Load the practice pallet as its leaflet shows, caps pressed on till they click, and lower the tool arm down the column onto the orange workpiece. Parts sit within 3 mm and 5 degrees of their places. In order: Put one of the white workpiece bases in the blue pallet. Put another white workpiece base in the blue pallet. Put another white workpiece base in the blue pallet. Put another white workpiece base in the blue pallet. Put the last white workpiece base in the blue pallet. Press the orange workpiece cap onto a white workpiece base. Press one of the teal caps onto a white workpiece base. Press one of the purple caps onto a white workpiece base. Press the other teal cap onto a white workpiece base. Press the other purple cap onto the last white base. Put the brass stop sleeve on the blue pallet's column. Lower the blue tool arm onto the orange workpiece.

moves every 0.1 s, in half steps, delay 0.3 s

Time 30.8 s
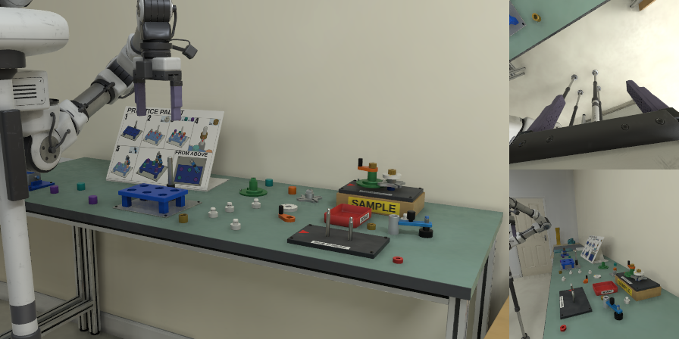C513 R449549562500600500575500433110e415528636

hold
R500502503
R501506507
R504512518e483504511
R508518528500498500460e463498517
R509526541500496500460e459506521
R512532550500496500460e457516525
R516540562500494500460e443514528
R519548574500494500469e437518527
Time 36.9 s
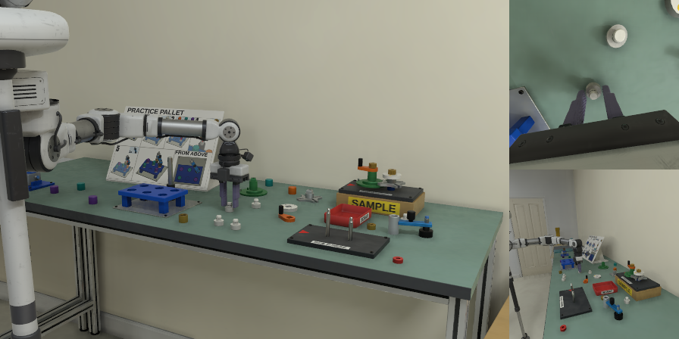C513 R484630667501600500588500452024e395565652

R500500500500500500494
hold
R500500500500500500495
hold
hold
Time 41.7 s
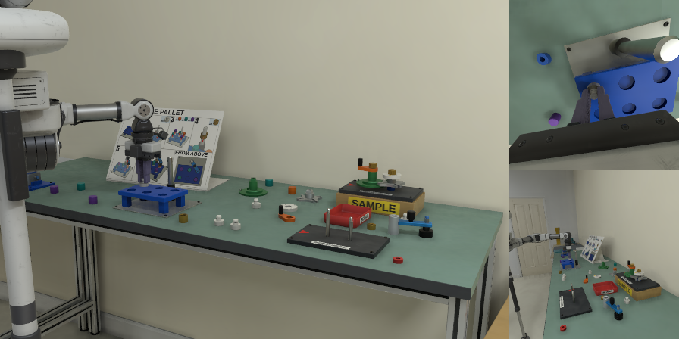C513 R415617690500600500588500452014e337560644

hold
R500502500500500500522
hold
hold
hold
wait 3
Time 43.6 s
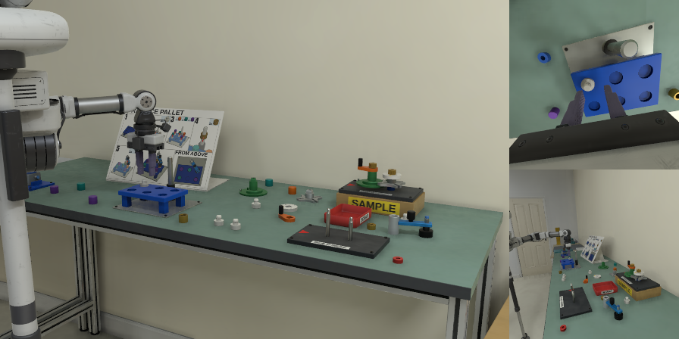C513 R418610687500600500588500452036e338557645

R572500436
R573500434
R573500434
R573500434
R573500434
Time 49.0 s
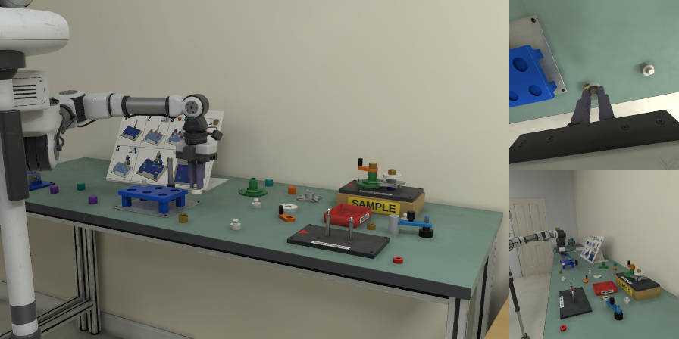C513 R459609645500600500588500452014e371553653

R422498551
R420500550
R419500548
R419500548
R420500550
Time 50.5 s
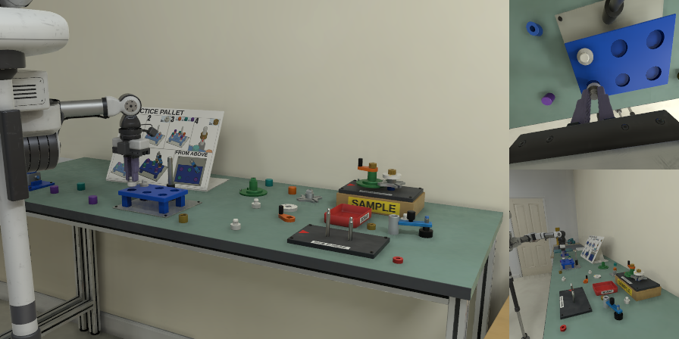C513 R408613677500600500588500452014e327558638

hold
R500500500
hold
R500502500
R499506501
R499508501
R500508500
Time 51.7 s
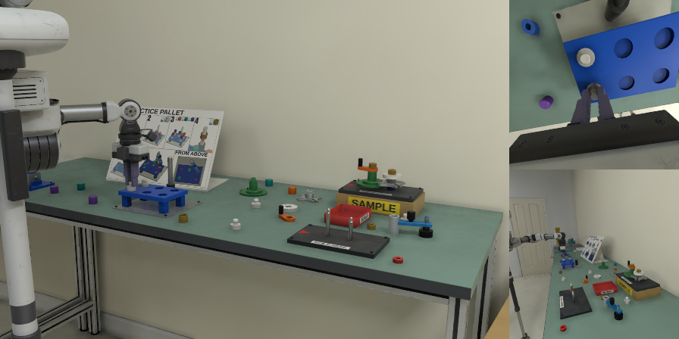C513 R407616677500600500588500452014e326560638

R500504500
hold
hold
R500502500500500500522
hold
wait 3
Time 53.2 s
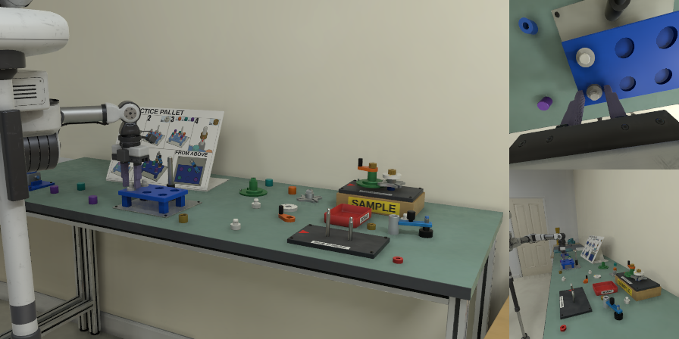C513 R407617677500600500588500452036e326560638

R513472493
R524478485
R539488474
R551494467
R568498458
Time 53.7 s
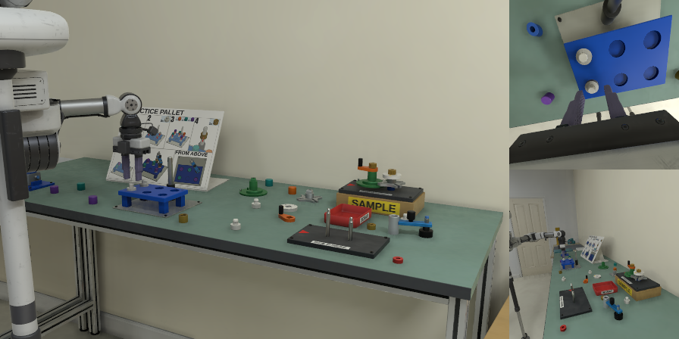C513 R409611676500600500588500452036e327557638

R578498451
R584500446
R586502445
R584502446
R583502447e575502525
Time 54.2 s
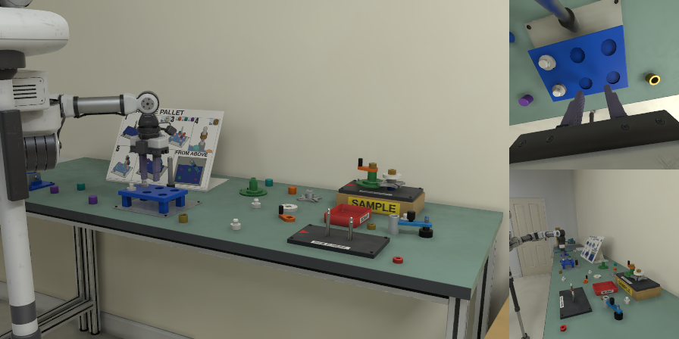C513 R426609665500600500588501452036e337555644

R586500447e578502522
R587498446e583502519
R586498447e586494514
R584498449e585494510
R584500446
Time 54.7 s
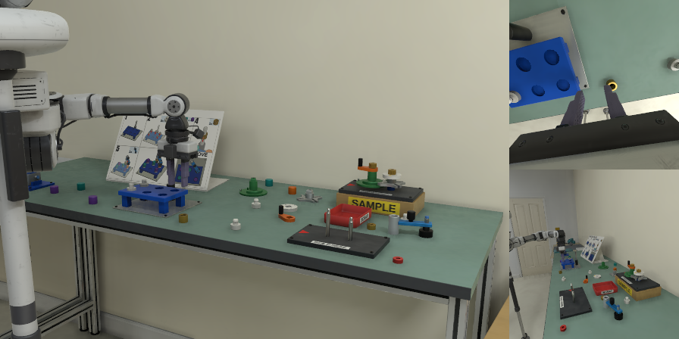C513 R447610652499600500588501452036e357554651

R587500446
R581502449
R573504454
R561510460
R553516465
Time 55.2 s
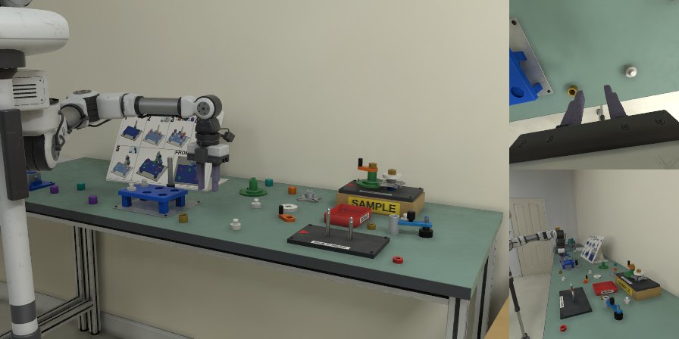C513 R470609637499600500588501452036e382553653

R543526472
R531536478
R523548483
R514554489
R506554494
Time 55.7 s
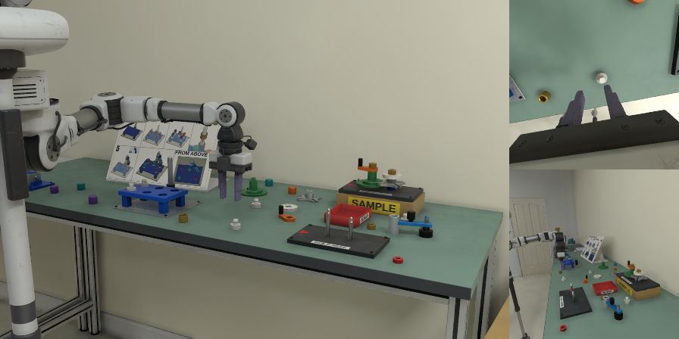C513 R486613627499600500588501452036e399554651

R501548499
R500534500
R500522500
hold
R501502501
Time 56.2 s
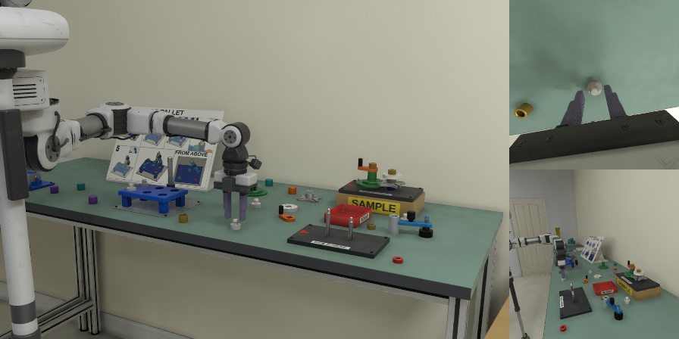C513 R490627624500600500588500452036e403561650

hold
R500500500
R500500500500500500494
hold
hold
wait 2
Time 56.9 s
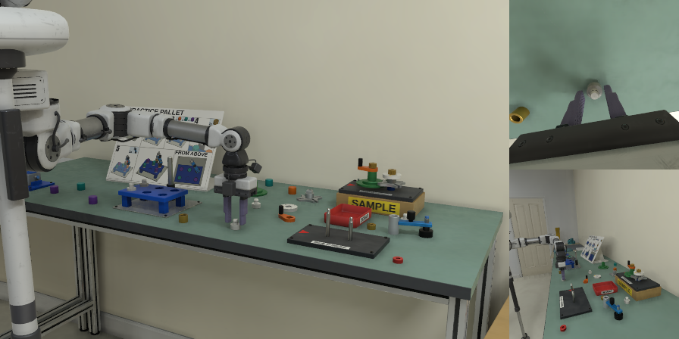C513 R490629624500600500588500452036e404562650

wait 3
R500500500500500500494
hold
R500500500500500500494
hold
R500500500500500500494
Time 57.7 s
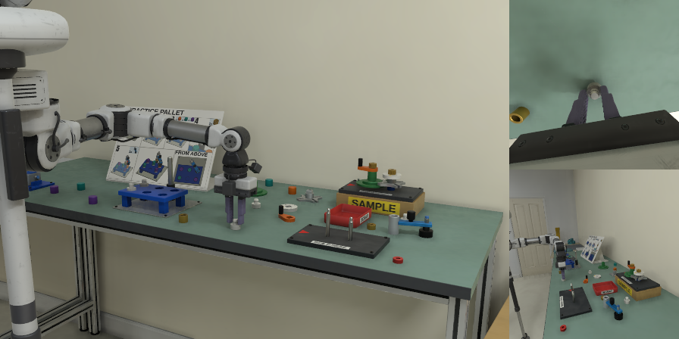C513 R490629624500600500588500452024e404562650

hold
R500500500500500500495
hold
hold
hold
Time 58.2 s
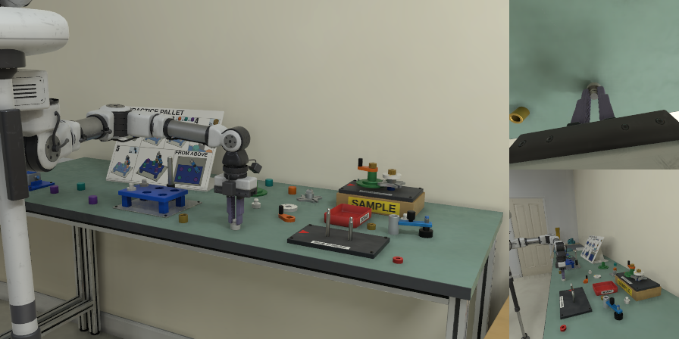C513 R490629624500600500588500452014e404562650

R500494500
R499484499
R499470499
R499460499
R496450501
R491442506
R486446511
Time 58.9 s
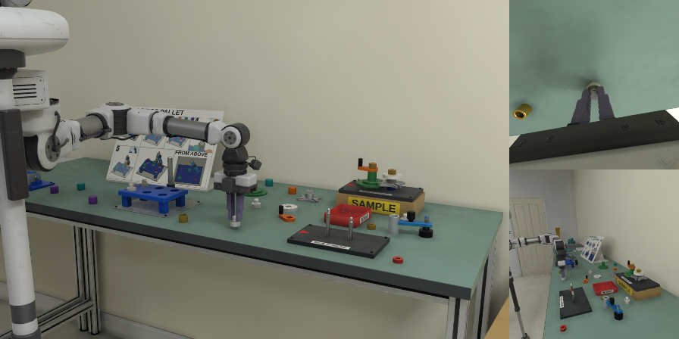C513 R490626624500600500588500452014e403560650

R480454517
R474468525
R467478532
R458488540
R451494547
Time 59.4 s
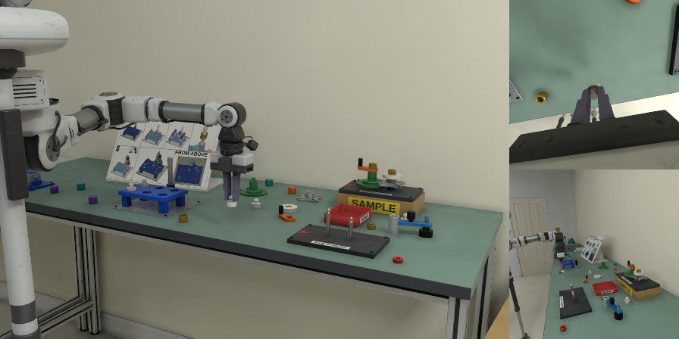C513 R487612626500600500588500452014e400553650

R443496556
R436498560
R430502563
R428506567
R430504568
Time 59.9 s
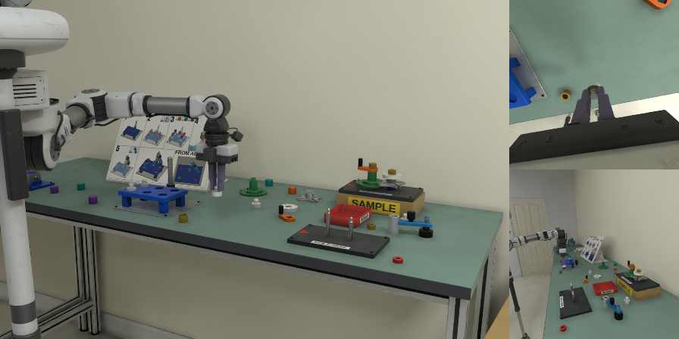C513 R475609638500600500588500452014e386552653

R428500567
R430498568
R430500568e438514491
R430500568e445512489
R431500567
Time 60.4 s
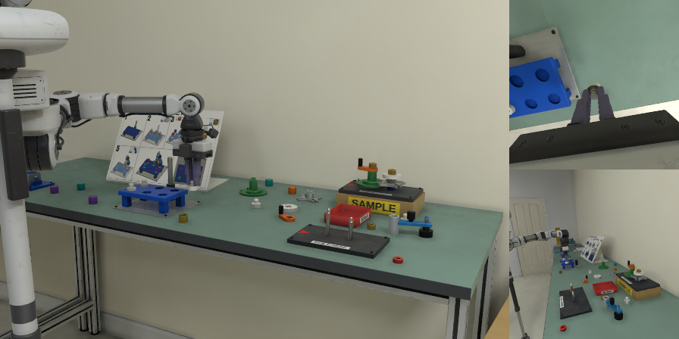C513 R458609654500600500588500452014e365553653

R436500563
R441502554
R450506546
R461510538
R474516525
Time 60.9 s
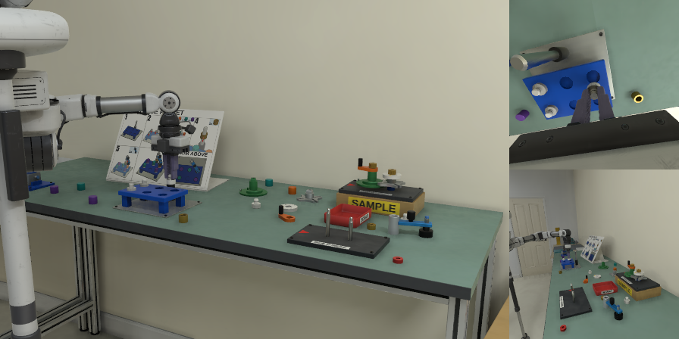C513 R437609674500600500588500452014e350555650

R486522514
R494522506
R499516501
hold
hold
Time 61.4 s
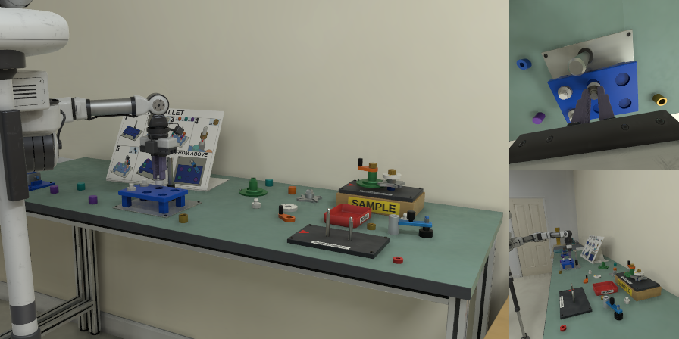C513 R428613683500600500588500452014e345557648

R500500500
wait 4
R500502497
hold
R500504500
R500506500
R500506500
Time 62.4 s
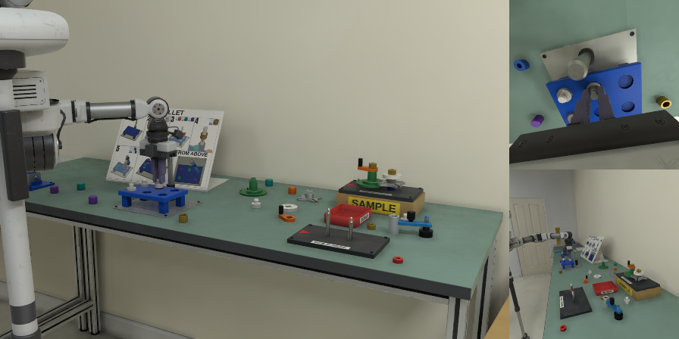C513 R428615683500600500588500452014e345559648

R500506500
hold
R500504500
hold
hold
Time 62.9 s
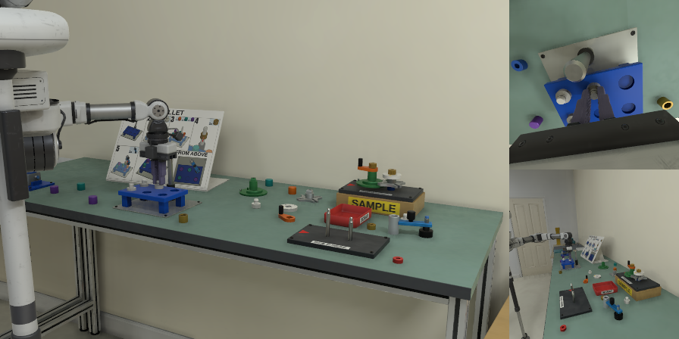C513 R428616683500600500588500452014e345559648

hold
R501500501500500500522
hold
R500500500
hold
hold
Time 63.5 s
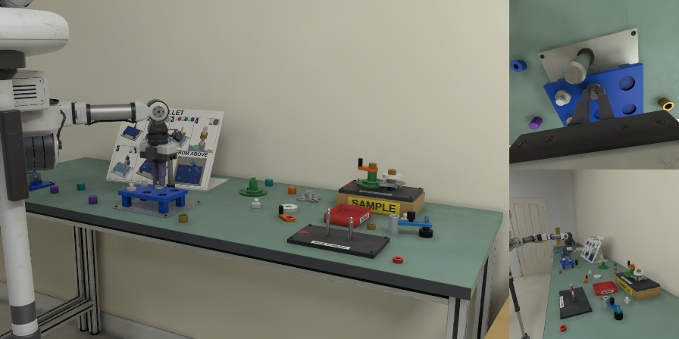C513 R428617683500600500588500452014e345560648

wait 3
R500494500
R500486500
R503476500
R508470500
R518472499
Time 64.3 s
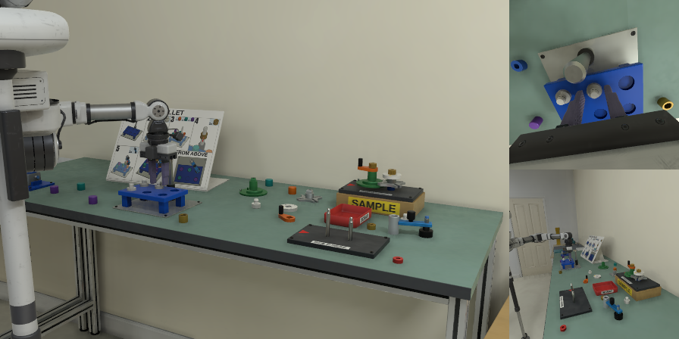C513 R428616683500600500588500452036e345559648

R530480499
R548490498
R565496498
R582498495
R592498494
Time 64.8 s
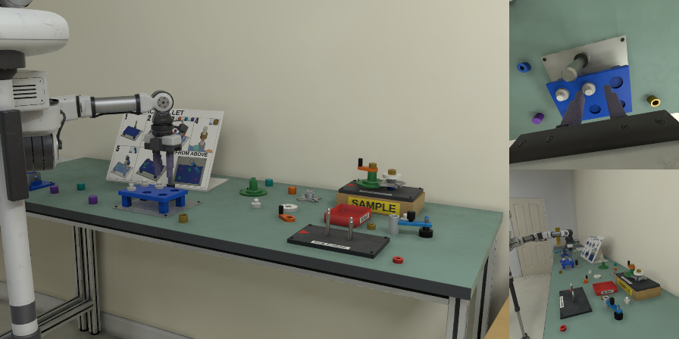C513 R433610683500600500588500452036e348556649

R598500494
R600504494
R603502494
R603500491
R602500493
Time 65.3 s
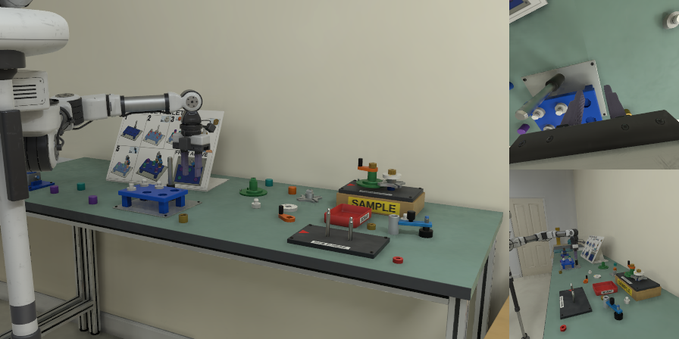C513 R454609682499600500588500452036e368555653

R599502493
R593500493
R586498491
R572504494
R559516495501500499500
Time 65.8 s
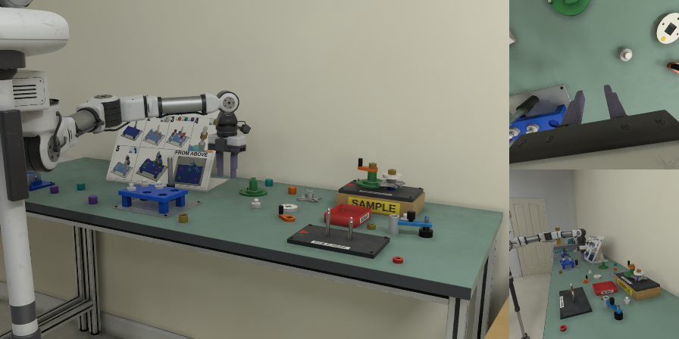C513 R481610680499600500588500452036e396556652

R547528499
R538538499
R527548499
R517554500
R507554499
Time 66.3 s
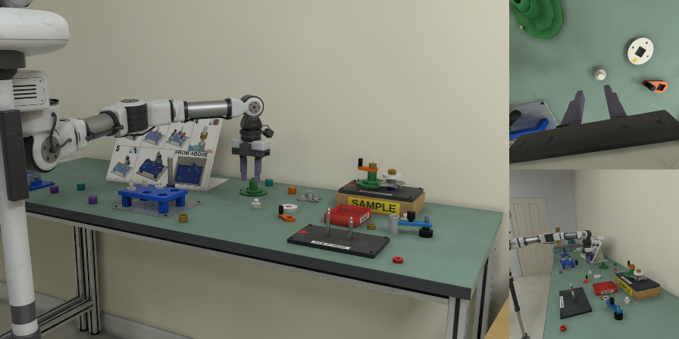C513 R501614678500600500588500452036e416558645

R501548499
R499534499
R500520500
R500508500
hold
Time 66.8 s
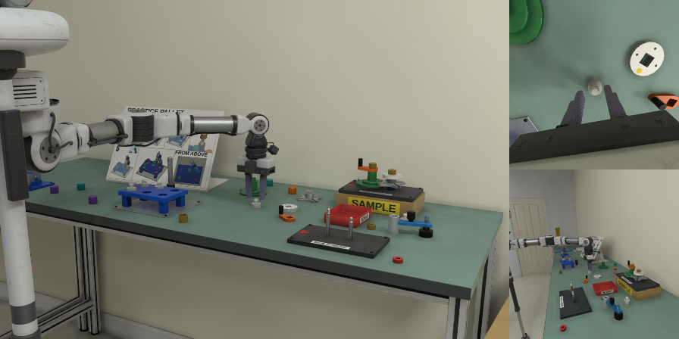C513 R504626678500600500588500452036e421565643

hold
R501502499
R501504499500500500494
R501504499
hold
R500500500500500500494
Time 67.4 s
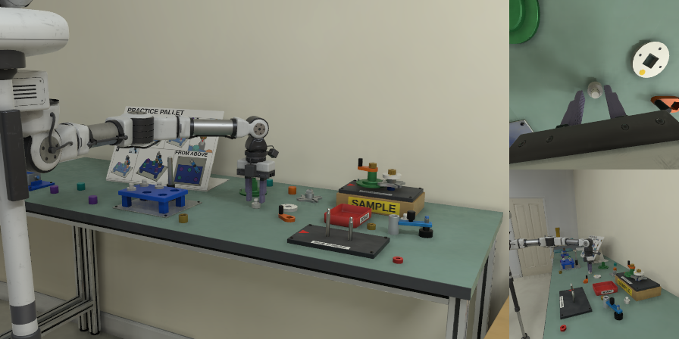C513 R504629678500600500588500452036e421566643

hold
R500500500500500500494
hold
R500500500500500500494
hold
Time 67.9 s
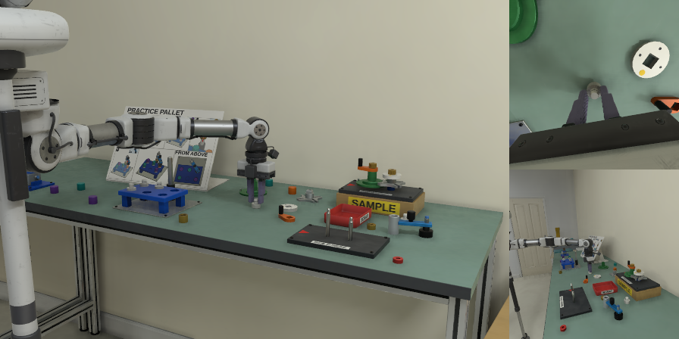C513 R504630677500600500588500452023e421567643

R500500500500500500495
hold
hold
hold
hold
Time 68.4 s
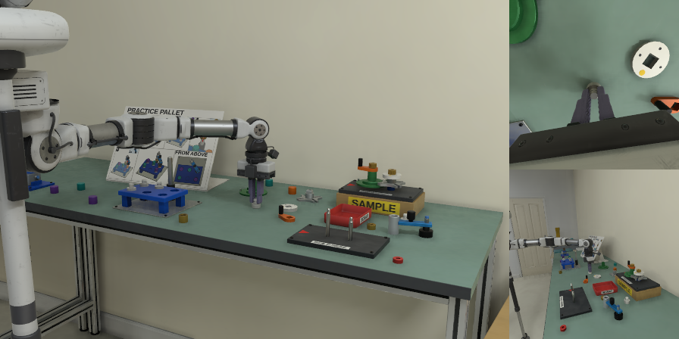C513 R504630677500600500588500452014e421567643

R500496500
R500488500
R500472500
R500460500
R499446499
R496440499
R486442497
R479452495
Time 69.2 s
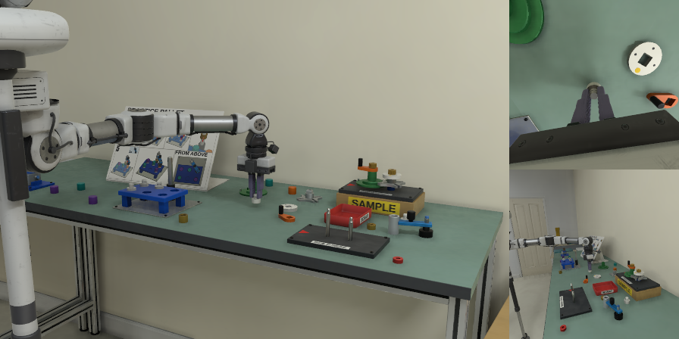C513 R504624677500600500588500452014e421564643

R468464493
R459474490
R446484488
R437490486
R422496483
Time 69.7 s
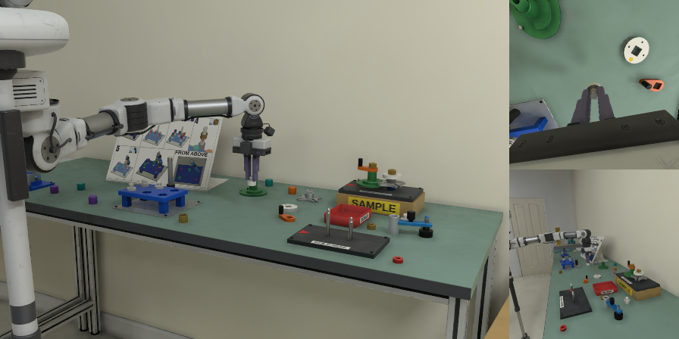C513 R500611676500600500588500452014e415557645

R413500482
R405500483
R404498485
R404500482
R405502480e401506499
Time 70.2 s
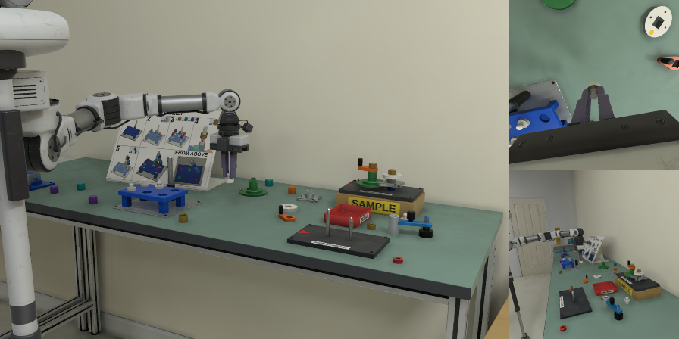C513 R481608672500600501588500452014e393554652

R405502480
R407504482
R414504481
R424502482
R437506486
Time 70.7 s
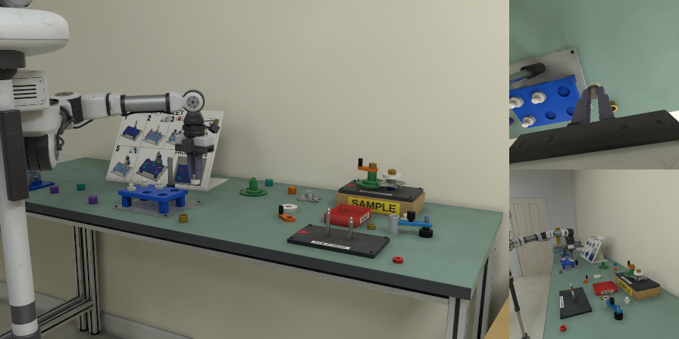C513 R458608668500600501588500452014e366554653

R451512489
R468520493
R480524497
R492522500
R497516500
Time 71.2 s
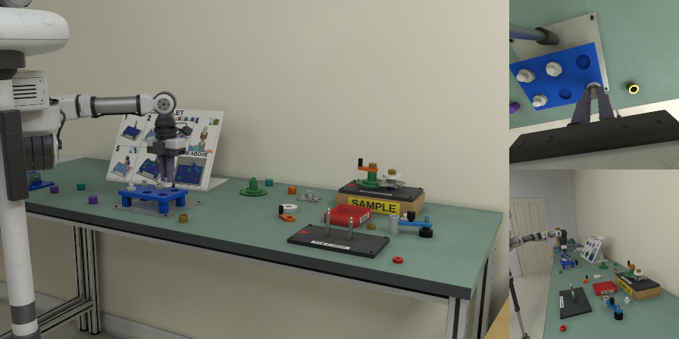C513 R436610663500600500588500452014e347555648

R500510500
hold
hold
hold
R500500497
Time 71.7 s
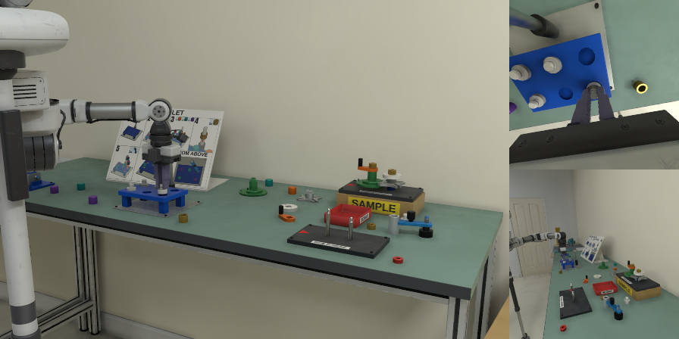C513 R434615663500600500588500452014e345558648

R500502497
R500504497
R500506500
R500506500
R500506500
R500506500
